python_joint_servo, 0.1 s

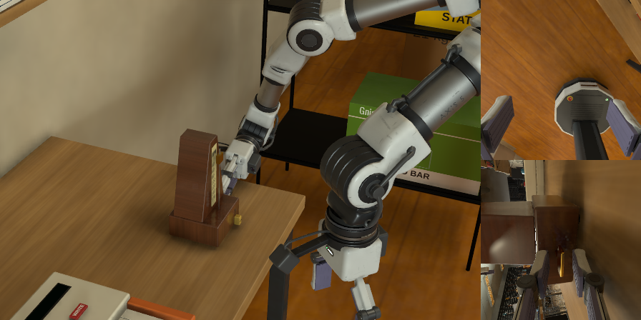R joints 69 34 57 102 -85 -77, 571 -416 792, 69 69 -22, -10 -21 -97, 26. L joints 121 0 68 0 -52 0, 680 246 1049, 0 0 -100, 0 -100 0, 96. Torso joints 759. Camera 1130 904 1766, -35 -77 -53, -92 40 2
right.servo_j([1.204, 0.585, 0.989, 1.783, -1.483, -1.336])
right.gripper.move(0.026)
left.servo_j([2.105, -0.001, 1.190, 0.001, -0.912, -0.001])
left.gripper.move(0.096)
torso.move(0.759)

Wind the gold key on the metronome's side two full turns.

right.servo_j([1.201, 0.585, 0.983, 1.784, -1.487, -1.035])
right.gripper.move(0.010)
